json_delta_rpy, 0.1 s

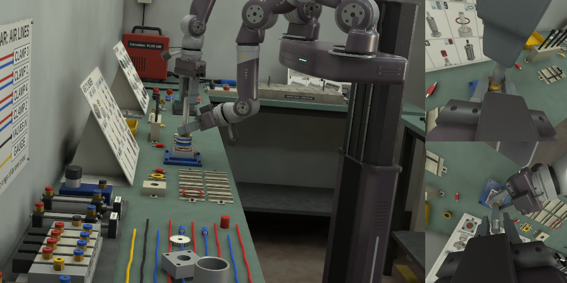R 436 -123 201, 0 0 -100, -43 90 1, 32. L 436 -124 103, 68 -57 -47, -64 -77 0, 32. Base. Camera 951 1854 543, -29 -93 -22, -96 27 9

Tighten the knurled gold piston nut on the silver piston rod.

{"right": {"rotation": {"roll": -0.2, "pitch": 0.0, "yaw": -0.2}, "grip": 0.00}, "left": {"grip": 0.23}}
